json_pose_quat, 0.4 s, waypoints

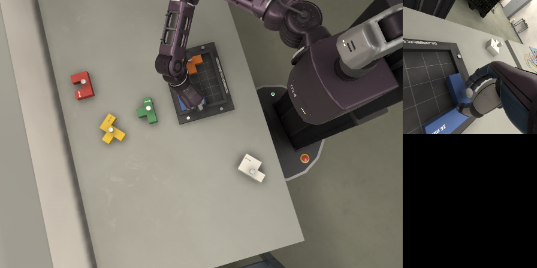R 376 -171 48, 11 -3 -99, -42 91 -7, 34, tips 13 16 104, 18 62 105, 4 63 105, -7 27 57, -16 28 52. Base. Camera 465 109 1130, -7 -15 -99, -91 40 0
{"arm": {"position": [0.376, -0.171, 0.048], "rotation": [0.049, -0.215, 0.975, -0.025], "gripper": 0.034, "thumb": [0.013, 0.016, 0.104], "index": [0.018, 0.062, 0.105], "middle": [0.004, 0.063, 0.105], "ring": [-0.007, 0.027, 0.057], "little": [-0.016, 0.028, 0.052]}, "base": [0.000, 0.000, 0.000]}

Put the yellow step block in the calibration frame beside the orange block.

{"arm": {"position": [0.387, -0.172, 0.072], "rotation": [0.044, -0.185, 0.981, -0.023], "index": [0.018, 0.063, 0.105]}}
